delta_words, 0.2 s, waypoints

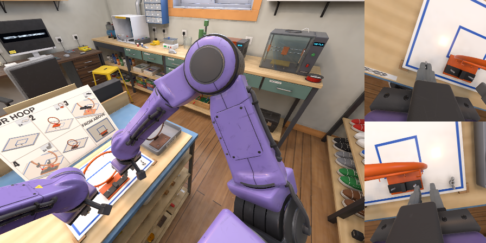R -223 534 330, -24 96 16, 56 0 83, 24. L -322 530 181, -27 96 12, 40 0 92, 3. Base. Camera 606, 0 64 77, 100 0 0

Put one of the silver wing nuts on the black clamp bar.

R right 34 down 2 away 41 tipaway 0 L right 22 up 3 away 43 ccw 3 close 3 B500500500
